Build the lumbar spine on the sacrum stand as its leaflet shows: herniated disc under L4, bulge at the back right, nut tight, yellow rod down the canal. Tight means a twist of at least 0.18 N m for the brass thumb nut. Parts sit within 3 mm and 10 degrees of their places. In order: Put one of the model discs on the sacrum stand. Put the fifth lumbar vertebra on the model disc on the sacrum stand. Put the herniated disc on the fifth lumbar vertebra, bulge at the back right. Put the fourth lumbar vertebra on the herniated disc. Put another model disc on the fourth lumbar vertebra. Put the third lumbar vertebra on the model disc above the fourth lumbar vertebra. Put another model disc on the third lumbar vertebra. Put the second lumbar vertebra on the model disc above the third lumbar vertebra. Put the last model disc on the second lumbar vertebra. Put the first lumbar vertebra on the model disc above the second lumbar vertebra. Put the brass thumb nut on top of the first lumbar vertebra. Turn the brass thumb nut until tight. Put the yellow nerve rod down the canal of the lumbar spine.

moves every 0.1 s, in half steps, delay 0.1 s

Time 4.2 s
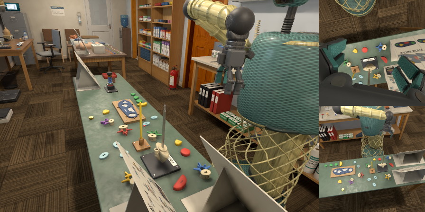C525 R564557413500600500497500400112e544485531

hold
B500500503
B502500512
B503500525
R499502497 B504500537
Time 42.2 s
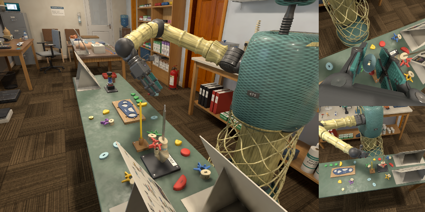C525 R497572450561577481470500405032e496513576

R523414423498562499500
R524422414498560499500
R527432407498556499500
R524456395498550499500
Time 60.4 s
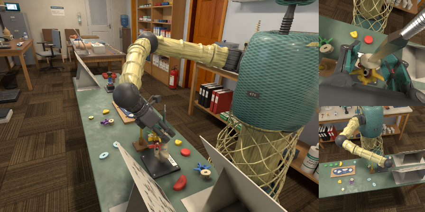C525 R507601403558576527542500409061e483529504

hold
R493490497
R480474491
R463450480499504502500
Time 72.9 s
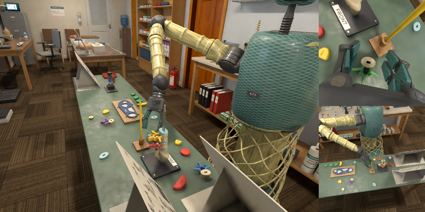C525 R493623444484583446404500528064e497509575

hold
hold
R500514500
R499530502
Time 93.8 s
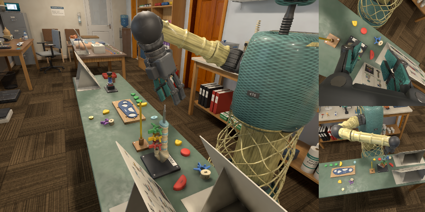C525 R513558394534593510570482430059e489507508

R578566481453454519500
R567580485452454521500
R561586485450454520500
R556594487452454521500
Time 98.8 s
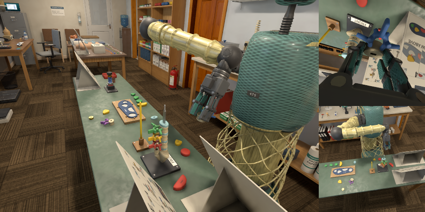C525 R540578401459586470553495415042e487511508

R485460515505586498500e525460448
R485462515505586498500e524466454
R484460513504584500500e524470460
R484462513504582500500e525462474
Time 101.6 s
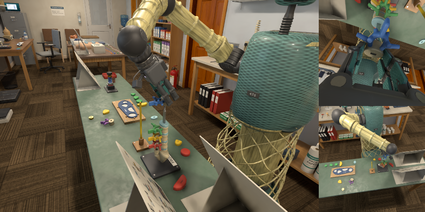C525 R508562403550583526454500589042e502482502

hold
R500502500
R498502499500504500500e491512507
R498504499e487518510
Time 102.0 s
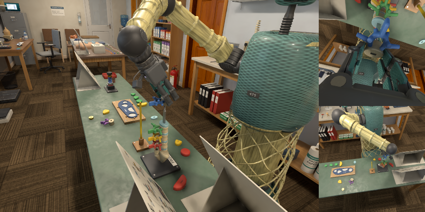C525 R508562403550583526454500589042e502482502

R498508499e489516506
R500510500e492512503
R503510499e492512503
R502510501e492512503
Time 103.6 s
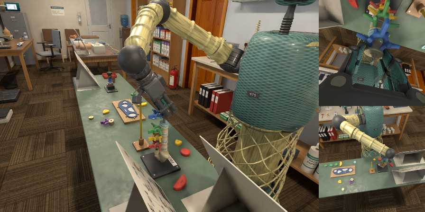C525 R508577403550583525456500590042e497491502

R498532499
R498516499
R498504499
hold
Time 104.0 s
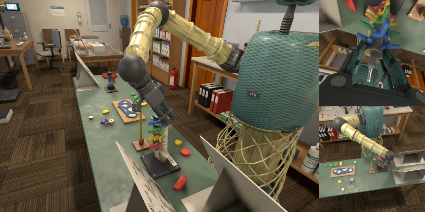C525 R508583403550583525456500590042e496494501

hold
R500500500
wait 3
R500500500500500500514
R500502500500500500513
hold
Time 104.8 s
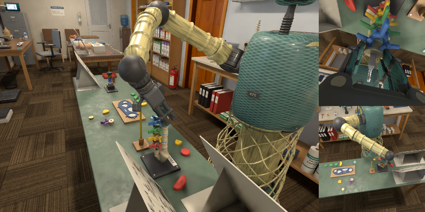C525 R508583403550583525456500590050e496494501

hold
hold
hold
R494492498
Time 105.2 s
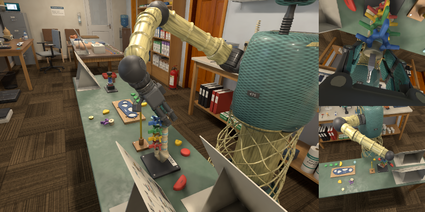C525 R508583403550583525456500590055e495494501

R483474493
R472454490497498501500
R460434487494492499500
R451424496491484496496
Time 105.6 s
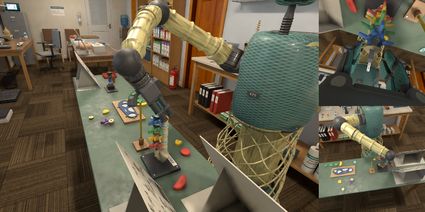C525 R504578402550583525455501589055e496493501

R452428516488476493500
R458440543482468490500
R465458572477458488500
R472474590473450486500
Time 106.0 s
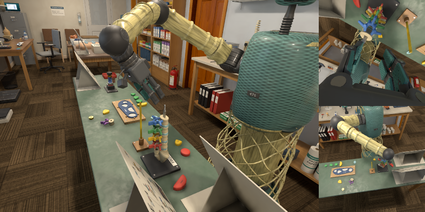C525 R493561408550583525438514577051e496492506

R479490593470444485500
R485500590466440483500
R491510586466438483500
R495516583467438481500
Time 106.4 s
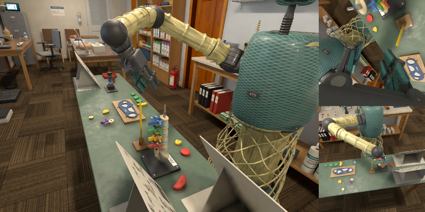C525 R489560425548584525418534545051e491497526

R496524579465436480500
R498530575465436480500
R500534570465436480500
R504536567465436480500
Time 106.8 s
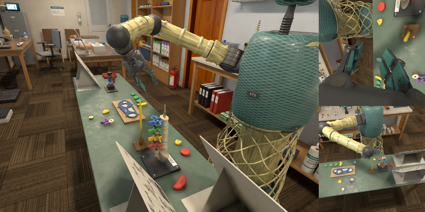C525 R488565444548584525416552485051e489508545

R505540565465436480500
R504544567465436480500
R502546566466438479500
R505546565466438479500
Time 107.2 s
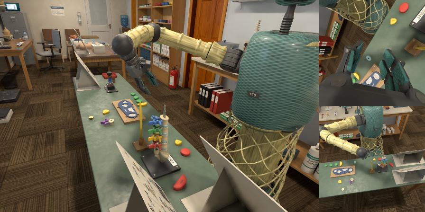C525 R489574459548584525443551436051e488519560

R505548563467438481500
R507550564467438481500e511554559
R509554565467438479500
R510558568467440479500
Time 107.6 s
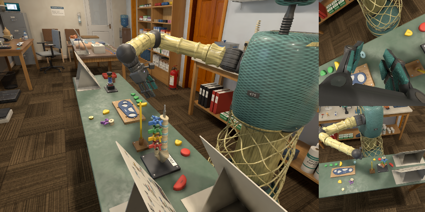C525 R490585473548584526487536408051e491531573

R512562568469442480500
R517564573470444483500
R519572576474450484500
R518580575478460486500
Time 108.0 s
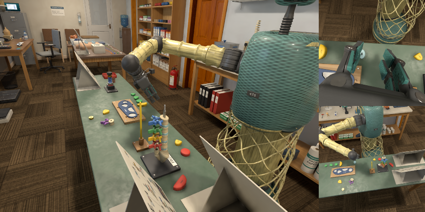C525 R493599488548583527531512406051e496540587

R513584566484470491500
R508580551492482494500
R508570532496492498500
R506556516
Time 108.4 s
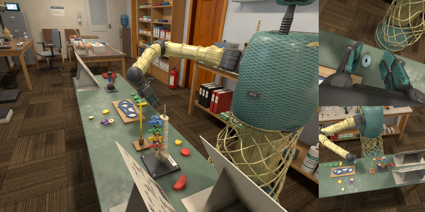C525 R496615501549583528548500413051e502547598

R505538504
R501522498
hold
R501500498500500500500
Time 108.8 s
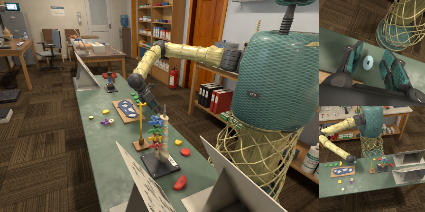C525 R496625503549583528549500413051e502549599

hold
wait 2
R502514501
R504530502
R503540503500498500500
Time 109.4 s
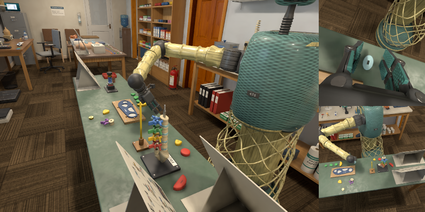C525 R497626503549583527549500413051e502549599

R501540503
R502530501
R500518500e498510499
R500510500
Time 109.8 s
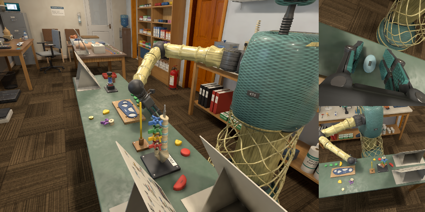C525 R497633503549583528550500413051e501551597

hold
hold
R503500499500500500475
hold
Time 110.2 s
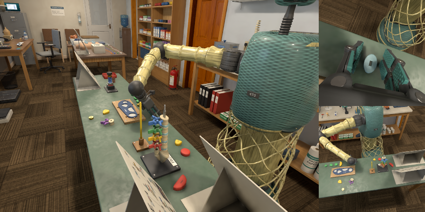C525 R497635503548583528550500413051e501552597

hold
hold
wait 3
R500498500500500500490
hold
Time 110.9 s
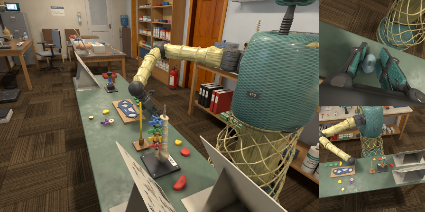C525 R497635503548583528550500413032e501552597

hold
hold
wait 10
R501474498
R502446494
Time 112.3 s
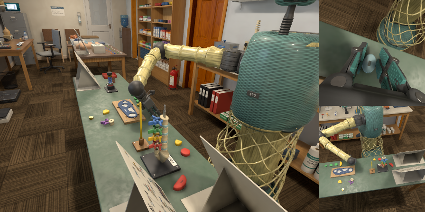C525 R497635503549583528550500413032e501552597

R502420479500504500500
R505404463502510501500
R503398442502518501500
R504400430501528498500
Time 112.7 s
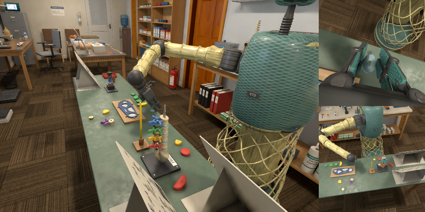C525 R497617498549584525546501411032e501548598

R505404422499536497500e483476469
R508406421499542497500e486478472
R510410422500546500500e489476476
R509412419500550500500e491478481
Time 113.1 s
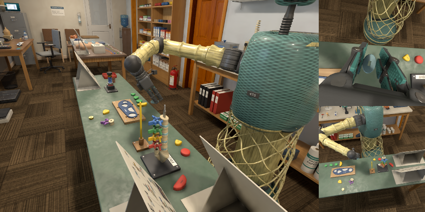C525 R498599484554583514524500403032e498542592

R511414420498552499500
R510414422498554499500
R509414423498556499500
R510414422498556499500
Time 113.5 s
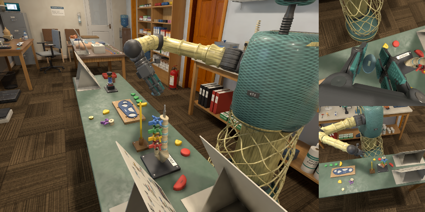C525 R500578465554584491482501402032e496537588

R512416418498556499500
R510418415498556499500
R511420409498556499500
R511426404498552499500
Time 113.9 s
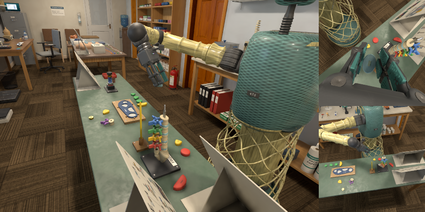C525 R501560447546583470444501417032e495529583

R513440394498548499500
R514456386497546501500
R517480381497540501500
R518504382497532501500e482466416
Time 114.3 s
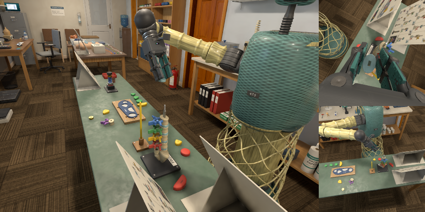C525 R504549425533583456419500441032e493518571

R516528392497524501500
R513542410497516501500
R510550437
R505554463
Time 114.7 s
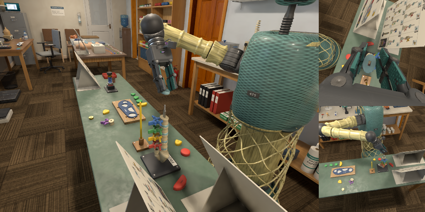C525 R507554406526583451412500453032e489512554

R501544483498502499500
R500530496
R500514500
hold
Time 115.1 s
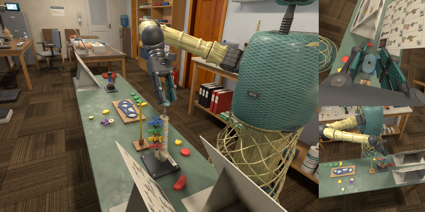C525 R507563401526583450411500454032e487514549

hold
R501500498
R502500496
R502502496
R502506496
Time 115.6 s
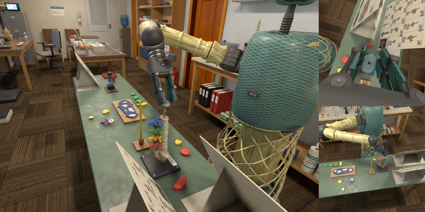C525 R507563400526583450411500454032e487515549

R501510498
R503512499
R503512499
hold
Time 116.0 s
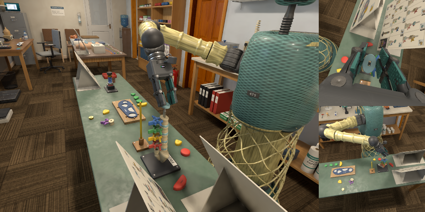C525 R507566400526583450411500454032e487515549

R502502501
hold
hold
R500508500
R500518500
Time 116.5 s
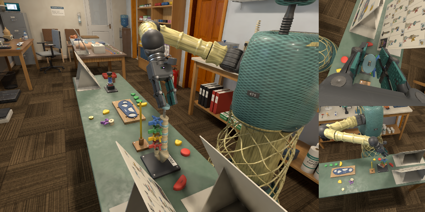C525 R507566400526583450411500454032e487515549

R503524499
R503524499
R503532499
R503540499
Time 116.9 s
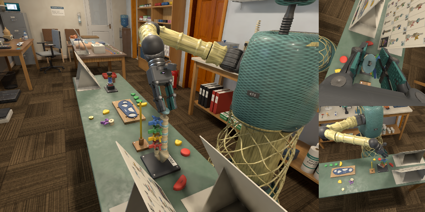C525 R507572400525583450411500454032e486517549

R503532499
R503518499
hold
hold
